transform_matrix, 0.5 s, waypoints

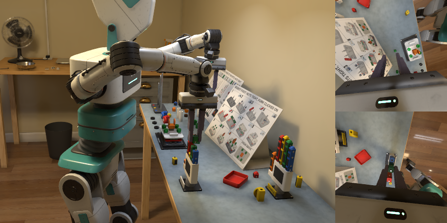R 447 -156 1054, 0 0 -100, -90 -44 0, 21. L 430 220 1118, 0 0 -100, -98 -22 0, 36. Base. Camera 640 -1334 1553, -23 92 -32, 96 26 5
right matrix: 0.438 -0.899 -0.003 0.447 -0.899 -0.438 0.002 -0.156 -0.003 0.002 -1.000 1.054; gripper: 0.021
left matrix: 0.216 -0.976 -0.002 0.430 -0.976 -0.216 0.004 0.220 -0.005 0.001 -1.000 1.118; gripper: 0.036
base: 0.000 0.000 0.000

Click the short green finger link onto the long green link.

right matrix: 0.438 -0.899 -0.002 0.447 -0.899 -0.438 0.003 -0.155 -0.003 0.000 -1.000 1.038; gripper: 0.000
